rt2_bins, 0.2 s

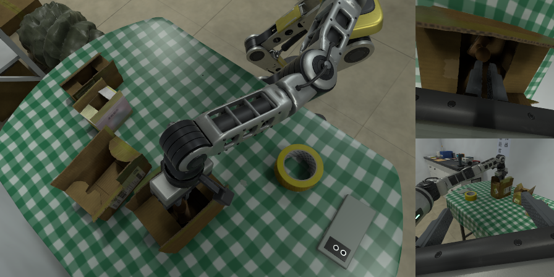R 346 -105 364, -4 100 -7, 97 6 24, 110. L 477 660 133, 19 16 -97, 76 60 25, 10. Camera 391 784 718, 3 -40 -92, -100 8 -6

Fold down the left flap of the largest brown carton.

0 128 128 128 128 128 128 0 122 125 153 134 124 131 232
